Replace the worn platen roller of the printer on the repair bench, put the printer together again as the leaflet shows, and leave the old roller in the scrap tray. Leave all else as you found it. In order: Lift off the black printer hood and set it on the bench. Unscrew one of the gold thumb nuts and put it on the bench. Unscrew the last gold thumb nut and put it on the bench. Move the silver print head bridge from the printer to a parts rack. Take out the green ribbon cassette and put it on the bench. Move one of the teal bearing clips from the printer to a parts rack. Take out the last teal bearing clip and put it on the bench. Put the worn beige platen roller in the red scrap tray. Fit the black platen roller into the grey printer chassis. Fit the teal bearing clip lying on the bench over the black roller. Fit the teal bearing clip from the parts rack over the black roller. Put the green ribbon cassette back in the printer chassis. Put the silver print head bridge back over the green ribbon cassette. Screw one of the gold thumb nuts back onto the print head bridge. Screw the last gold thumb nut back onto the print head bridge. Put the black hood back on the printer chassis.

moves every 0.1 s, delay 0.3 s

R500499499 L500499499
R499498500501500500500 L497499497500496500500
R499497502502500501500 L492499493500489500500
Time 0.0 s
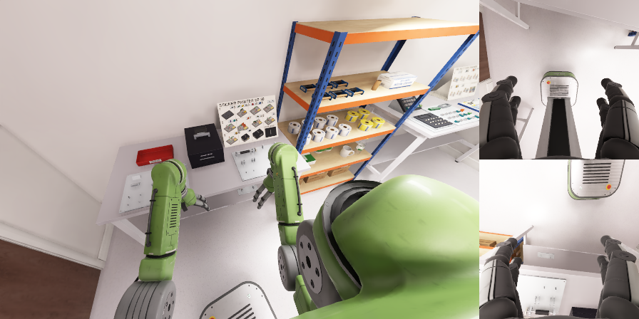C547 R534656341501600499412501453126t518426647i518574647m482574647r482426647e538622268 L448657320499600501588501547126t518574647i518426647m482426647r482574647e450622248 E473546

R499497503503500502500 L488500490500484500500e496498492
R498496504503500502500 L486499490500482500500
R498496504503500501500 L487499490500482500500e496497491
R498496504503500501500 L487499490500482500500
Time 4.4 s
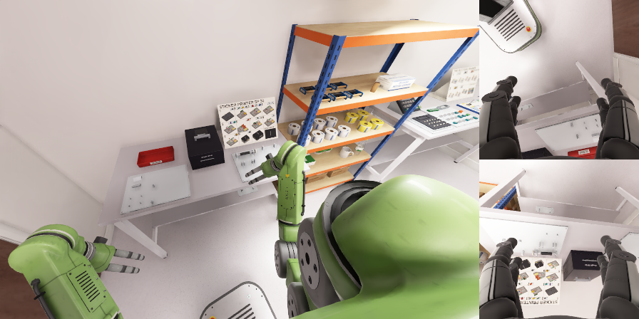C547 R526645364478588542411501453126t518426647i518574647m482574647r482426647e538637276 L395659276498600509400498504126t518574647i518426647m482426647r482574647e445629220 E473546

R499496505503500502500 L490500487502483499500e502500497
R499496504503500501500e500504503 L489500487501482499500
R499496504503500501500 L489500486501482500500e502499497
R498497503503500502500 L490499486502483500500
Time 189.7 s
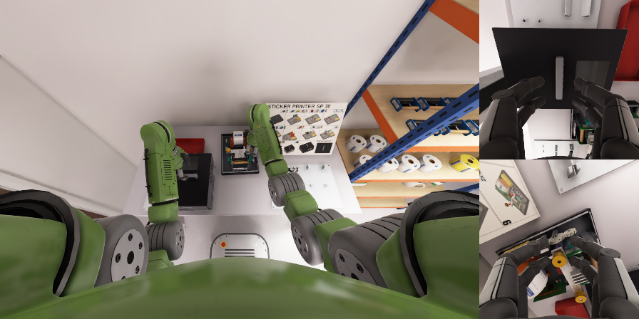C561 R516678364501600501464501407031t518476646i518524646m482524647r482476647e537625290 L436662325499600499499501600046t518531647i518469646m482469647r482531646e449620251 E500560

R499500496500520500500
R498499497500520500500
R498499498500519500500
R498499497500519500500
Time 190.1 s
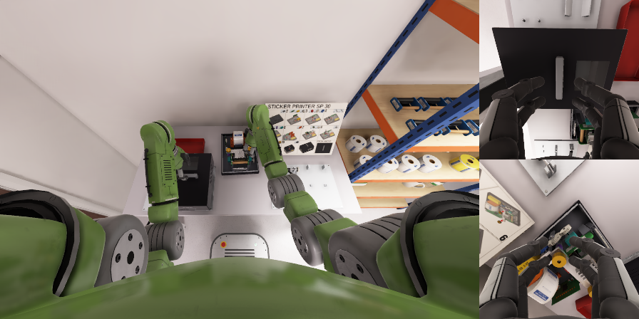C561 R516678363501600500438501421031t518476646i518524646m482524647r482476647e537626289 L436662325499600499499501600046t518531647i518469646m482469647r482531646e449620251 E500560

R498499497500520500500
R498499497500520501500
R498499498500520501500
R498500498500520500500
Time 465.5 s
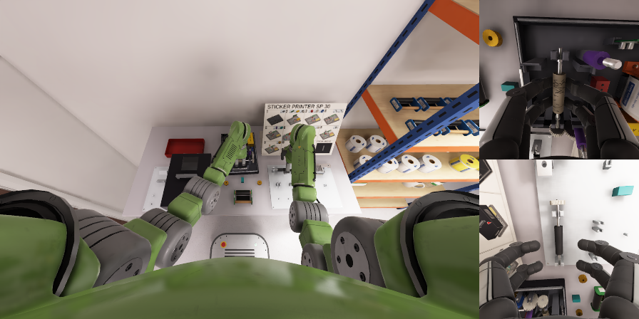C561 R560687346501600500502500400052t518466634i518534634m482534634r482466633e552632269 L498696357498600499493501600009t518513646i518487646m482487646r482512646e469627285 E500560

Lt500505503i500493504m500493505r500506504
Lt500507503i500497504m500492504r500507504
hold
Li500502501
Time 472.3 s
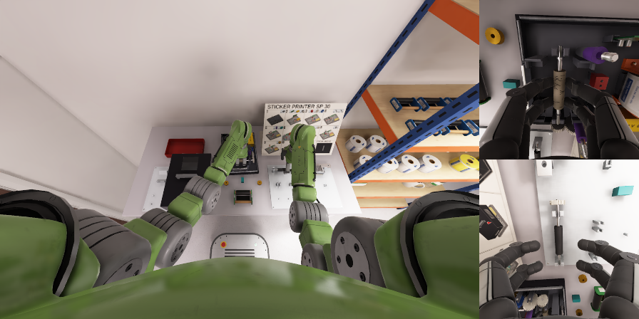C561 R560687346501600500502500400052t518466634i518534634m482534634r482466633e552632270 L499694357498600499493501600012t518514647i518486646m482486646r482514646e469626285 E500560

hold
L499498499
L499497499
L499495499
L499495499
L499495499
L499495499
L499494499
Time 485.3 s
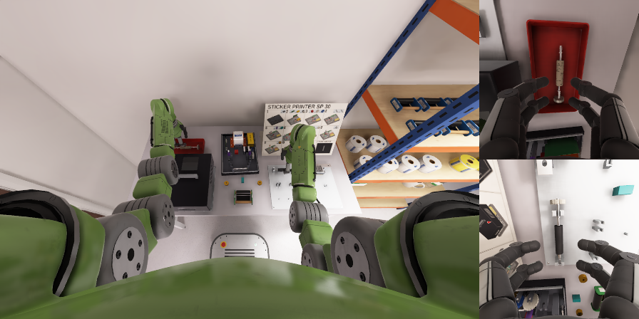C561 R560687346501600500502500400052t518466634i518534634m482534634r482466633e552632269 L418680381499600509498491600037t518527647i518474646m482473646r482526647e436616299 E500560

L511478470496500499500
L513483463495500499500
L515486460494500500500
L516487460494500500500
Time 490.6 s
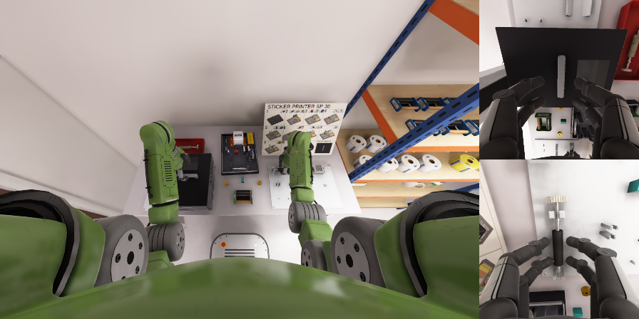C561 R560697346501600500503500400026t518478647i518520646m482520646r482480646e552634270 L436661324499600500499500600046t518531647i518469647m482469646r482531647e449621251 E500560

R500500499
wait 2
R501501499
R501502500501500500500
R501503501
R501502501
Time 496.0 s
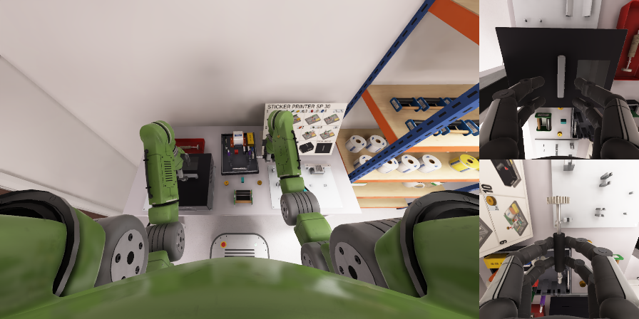C561 R535674352501600501504501400011t518487647i518514646m482514646r482486646e545627276 L436661324499600500499500600046t518531647i518469647m482469646r482531647e449621251 E500560

R467497506500499500500
R466497506500499500500
R466497505
R467499504501499501500
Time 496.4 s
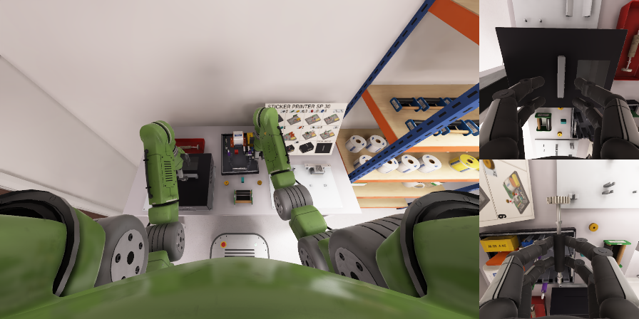C561 R521673354501600501505501400011t518487647i518514646m482514646r482486646e540625280 L436661324499600500499500600046t518531647i518469647m482469646r482531647e449621250 E500560

R469501504
R473509502
R478520499
R487529497
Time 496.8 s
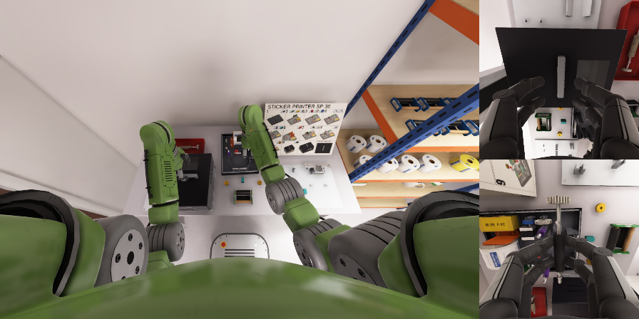C561 R507673356501600501506501400011t518487647i518514646m482514646r482486646e534623285 L436661324499600500499500600046t518531647i518469647m482469646r482531647e449621250 E500560

R496529498
R501520499
hold
R501500499
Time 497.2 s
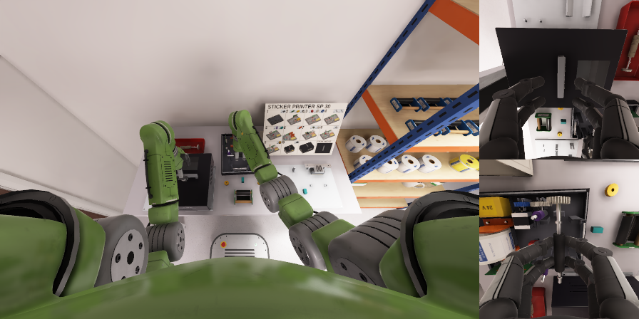C561 R499682357501600501506501400011t518487647i518514646m482514646r482486646e530624286 L436661324499600500499500600046t518531647i518469647m482469646r482531647e449621250 E500560

hold
hold
hold
R502499499
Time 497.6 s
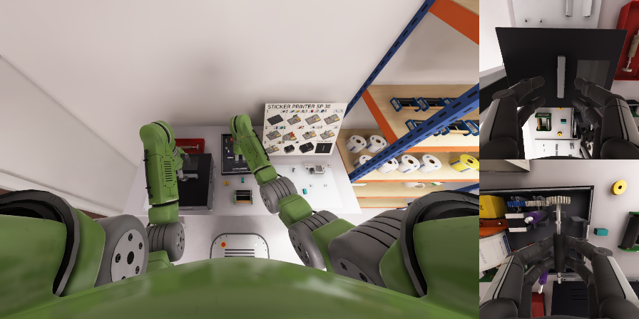C561 R499685357501600501506501400011t518487647i518514646m482514646r482486646e530626286 L436661324499600500499500600046t518531647i518469647m482469646r482531647e449621250 E500560

hold
hold
hold
R501501499
R501504499
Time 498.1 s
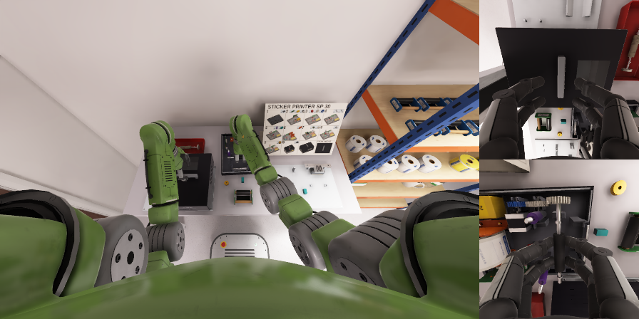C561 R499685357501600501506501400011t518487647i518514646m482514646r482486646e531626286 L436661324499600500499500600046t518531647i518469647m482469646r482531647e449621250 E500560

R501505499
R500505499
R500505499
R500506499
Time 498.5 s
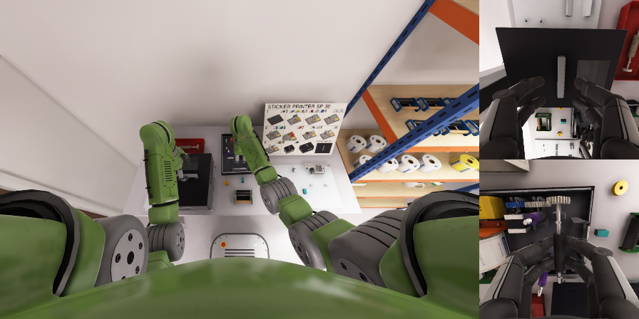C561 R499686357501600501506501400011t518487647i518514646m482514646r482486646e531626286 L436661324499600500499500600046t518531647i518469647m482469646r482531647e449621250 E500560

R501503499
hold
hold
hold
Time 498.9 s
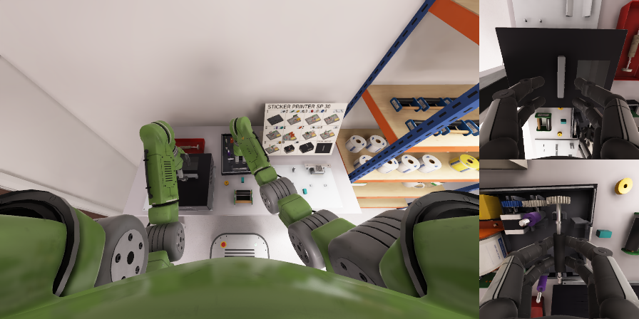C561 R499689357501600501506501400011t518487647i518514646m482514646r482486646e531627286 L436661324499600500499500600046t518531647i518469647m482469646r482531647e449621250 E500560

R500500498500499500500
R500502498
R500503498500499500500
R500502499500499500500
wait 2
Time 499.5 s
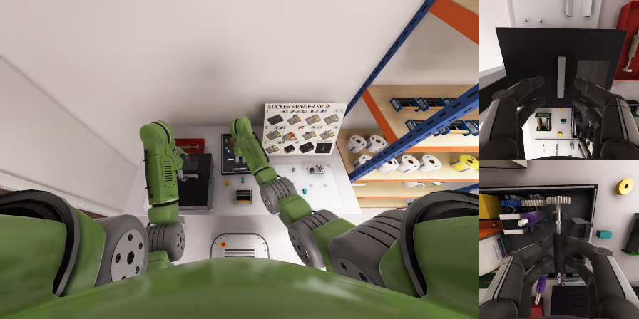C561 R499689357501600501507501400011t518487647i518514646m482514646r482486646e531627286 L436661324499600500499500600046t518531647i518469647m482469646r482531647e449621250 E500560

R500499498
hold
hold
hold
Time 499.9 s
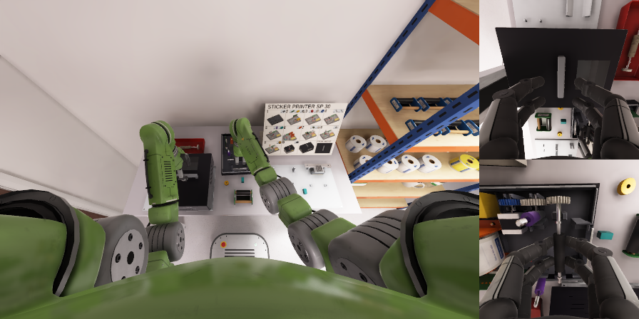C561 R499690357501600501508501400011t518487647i518514646m482514646r482486646e531627286 L436661324499600500499500600046t518531647i518469647m482469646r482531647e449621250 E500560

R501500499
R501501500
R501501500
R501501500
R501501499
R501502499
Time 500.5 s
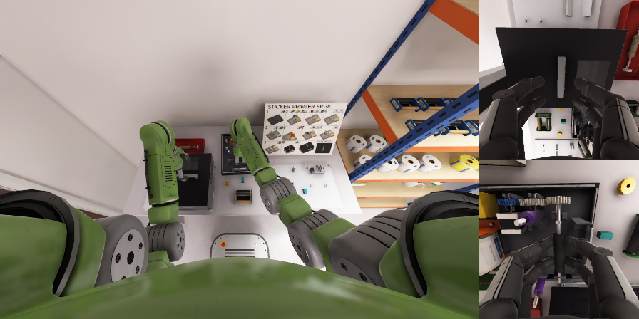C561 R499690356501600501508501400011t518487647i518514646m482514646r482486646e531627286 L436661324499600500499500600046t518531647i518469647m482469646r482531647e449621250 E500560

R501502499
R501502499
R500502499
R500502499
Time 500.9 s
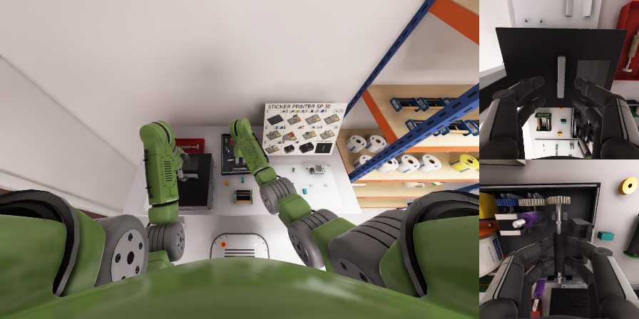C561 R499691357501600501508501400011t518487647i518514646m482514646r482486646e531627286 L436661324499600500499500600046t518531647i518469647m482469646r482531647e449621250 E500560

R500501499
R501501499
R501502499i500476488m500478490
R501502499
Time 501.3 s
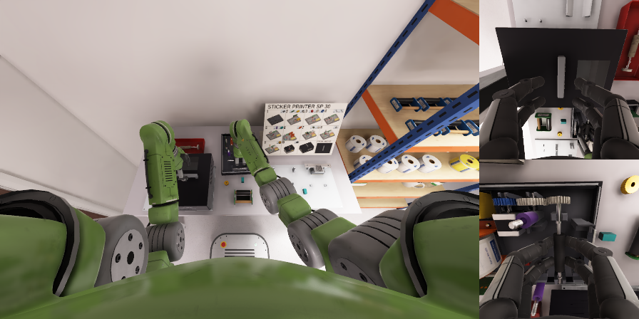C561 R499693357501600501508501400011t518487647i518514646m482514646r482486646e530627286 L436661324499600500499500600046t518531647i518469647m482469646r482531647e449621250 E500560

R500502499
R500502499
hold
R501499499
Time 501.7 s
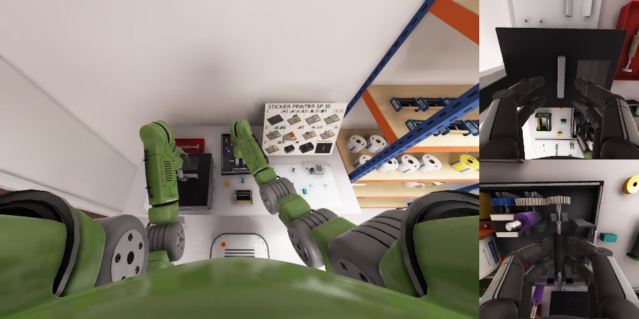C561 R499694357501600501508501400011t518487647i518514646m482514646r482486646e530628286 L436661324499600500499500600046t518531647i518469647m482469646r482531647e449621250 E500560

R500498499
hold
hold
hold
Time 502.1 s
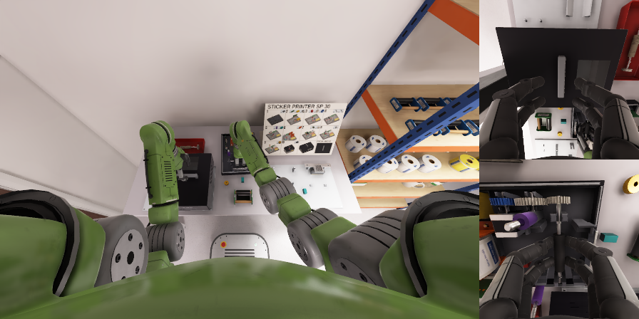C561 R499694357501600501508501400011t518487647i518514646m482514646r482486646e530628286 L436661324499600500499500600046t518531647i518469647m482469646r482531647e449621251 E500560

hold
Rt500517492i500477489r500522489
R501498499t500508497i500488496m500489496r500511496
Rt500499500i500500501m500500501r500500501
Ri500501500m500501500r500499500
Rt500499499i500501499m500501499r500499499
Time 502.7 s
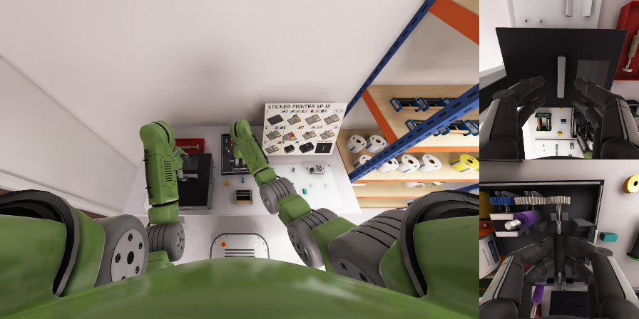C561 R499694357501600501508501400012t518487647i518515646m482514646r482486646e530627286 L436661324499600500499500600046t518531647i518469647m482469646r482531647e449621250 E500560

Rt500498500i500501499m500501499r500498499
Rt500497500i500503500m500503500r500497500
Rt500495500i500504500m500505500r500495500
Ri500503500m500503500r500497500
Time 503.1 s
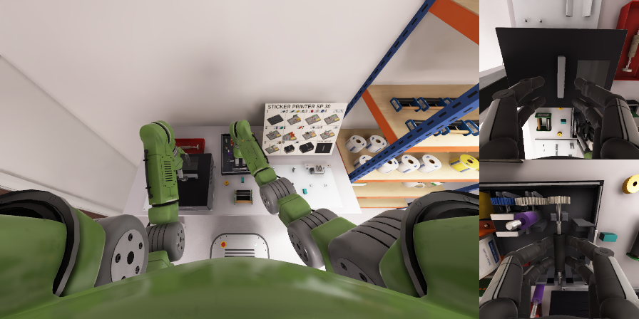C561 R499693357501600501508501400016t518484647i518517647m482517646r482484646e530627286 L436661324499600500499500600046t518531647i518469647m482469646r482531647e449621250 E500560

hold
hold
hold
hold
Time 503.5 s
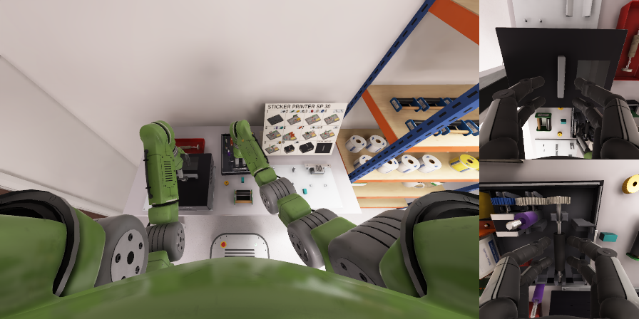C561 R499693357501600501508501400025t518480647i518520647m482520646r482480646e530627286 L436661324499600500499500600046t518531647i518469647m482469646r482531647e449621250 E500560

hold
R500492499
R501485499
R501481499
R501481499
R501482498
R501482498500501499500
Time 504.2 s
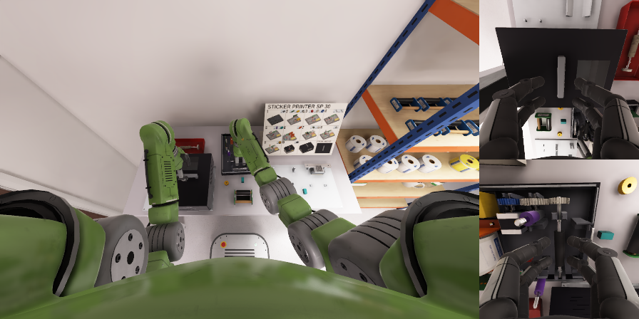C561 R499690357501600501508501400025t518479647i518521647m482520646r482480646e531627286 L436661324499600500499500600046t518531647i518469647m482469646r482531647e449621250 E500560

R501488499
R500495499
hold
hold
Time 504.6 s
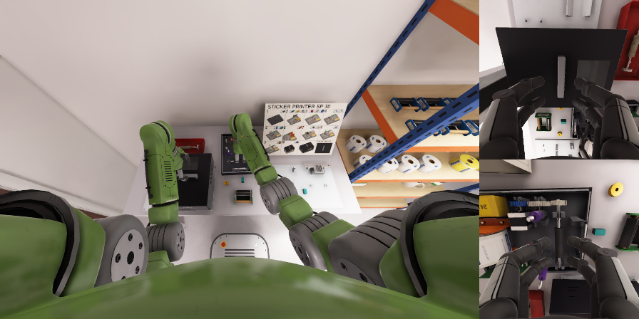C561 R499682356501600502507502400025t518479647i518521647m482520646r482480646e531626285 L436661324499600500499500600046t518531647i518469647m482469646r482531647e449621250 E500560

R502499493499507500500t500497500i500503500m500503500r500496500
R503498488498515500500t500492500i500509500m500509500r500491500
R503498485498519500500t500487500i500514500m500514500r500486500
R503498485498519500500t500484500i500517500m500517500r500483500
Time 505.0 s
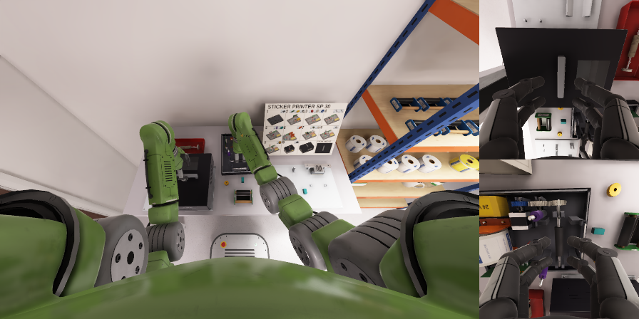C561 R499682356502600501507501400025t518479647i518521647m482520646r482480646e530625286 L436661324499600500499500600046t518531647i518469647m482469646r482531647e449621250 E500560

R504498484498519499500t500488500m500513500r500487500
R504498485498519499500
R503499485498519499500
R502500486498519499500
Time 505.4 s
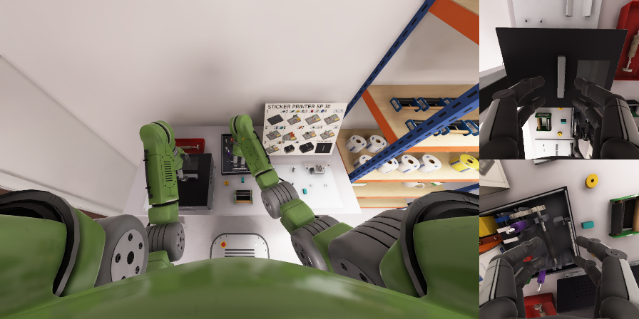C561 R500681351501600498480498402057t518463647i518536647m482536647r482464646e532627282 L436661324499600500499500600046t518531647i518469647m482469646r482531647e449621251 E500560

R502500488497519499500i500501500
R502501488497518499500
R502501489497518498500
R501501489498519498500
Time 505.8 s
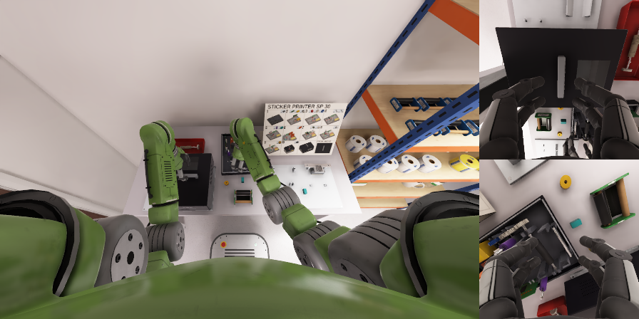C561 R501681345502600495454497411065t518459647i518540647m482541647r482460646e533629279 L436661324499600500499500600046t518531647i518469647m482469646r482531647e449621251 E500560

R502501489498519498500
R502502488497518498500
R502502488497518498500
R502501488497519498500
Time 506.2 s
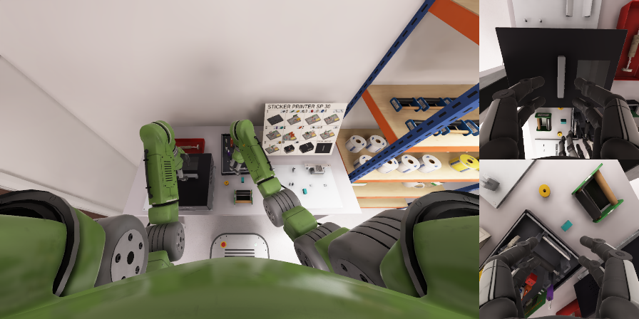C561 R502682341503600491432495427065t518459647i518541647m482541647r482459646e533630277 L436661324499600500499500600046t518531647i518469647m482469646r482531647e449621251 E500560

R502501489498519498500
R502502489498519498500
R502504489497518498500
R502506488497518497500
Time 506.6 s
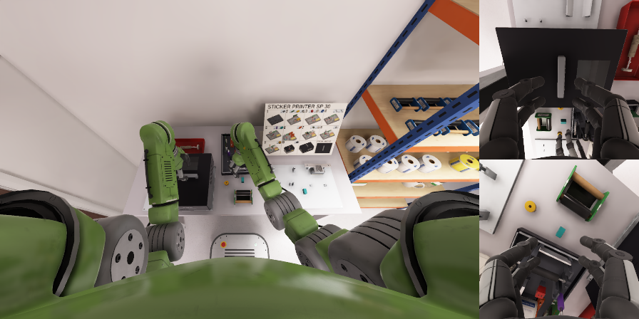C561 R502683336502599487415495448065t518459647i518541647m482541647r482459646e534632275 L436661324499600500499500600046t518531647i518469647m482469646r482531647e449621251 E500560

R502507489497518497500
R502509489497519497500
R502510489497519497500
R501509489498517497500
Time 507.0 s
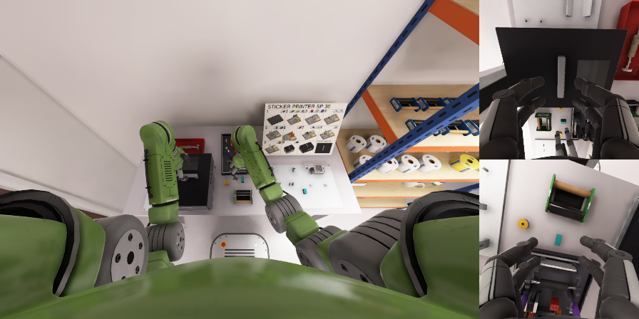C561 R503685332502598483404497472065t518459647i518541647m482541647r482459646e535633273 L436661324499600500499500600046t518531647i518469647m482469646r482531647e449621251 E500560

R501506492499511498500
hold
hold
hold
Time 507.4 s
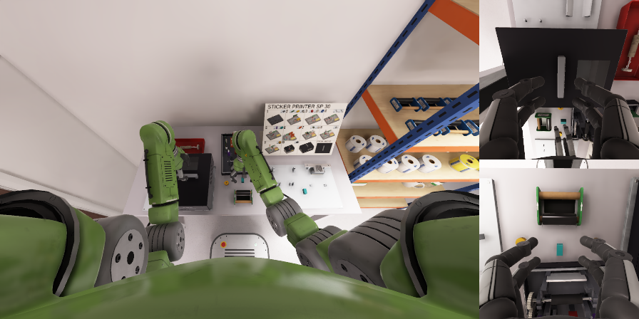C561 R504689328502598479400501497065t518459647i518541647m482541647r482459646e536635271 L436661324499600500499500600046t518531647i518469647m482469646r482531647e449621251 E500560

Rt500498501i500502501m500502501r500498501
Rt500490502i500510502m500510502r500490502
Rt500479502i500521502m500521502r500479502
Rt500473500i500527500m500527500r500472500
Rt500479498i500523498m500523498r500477498
Rt500488498
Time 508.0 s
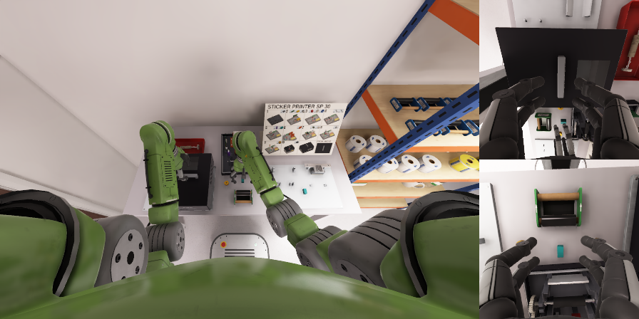C561 R504689328501598479400501498072t518456648i518544648m482544648r482456647e536636271 L436661324499600500499500600046t518531647i518469647m482469646r482531647e449621251 E500560

hold
hold
hold
R500501499t500508500i500495500m500495500r500505500
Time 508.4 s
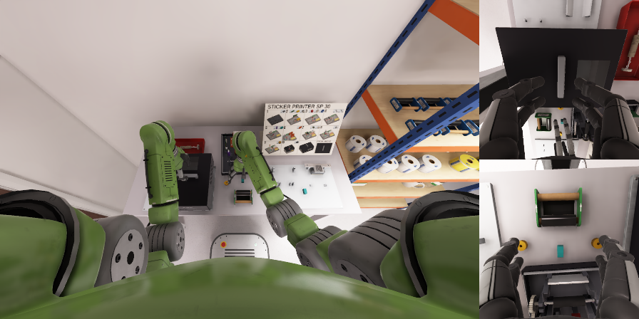C561 R504689328501598479400501498126t518428647i518573647m482573647r482428647e536636271 L436661324499600500499500600046t518531647i518469647m482469646r482531647e449621251 E500560

R500503499t500512500i500489500m500489500r500511500
R501504499t500510499i500490499m500489499r500511499
R501504499t500508499i500491499m500490499r500510499
R501504499t500506499i500490499m500490499r500511499
